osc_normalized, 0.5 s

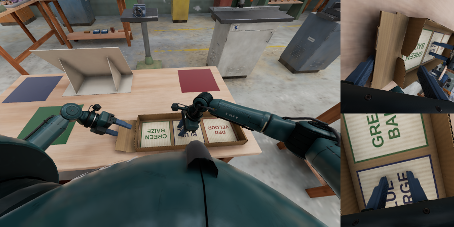R 431 20 17, -8 34 -94, 97 24 0, 36. L 363 277 50, 17 -70 -69, 17 -67 72, 80. Base. Head 10 52. Camera 102 13 564, 61 11 -79, 17 -98 0

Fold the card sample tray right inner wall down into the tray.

[0.000, 0.000, -0.003, 0.000, 0.000, 0.000, 0.34, -0.005, -0.001, 0.052, 0.000, 0.000, 0.000, -0.45, 0.000, 0.000, 0.000, 0.000, 0.000]
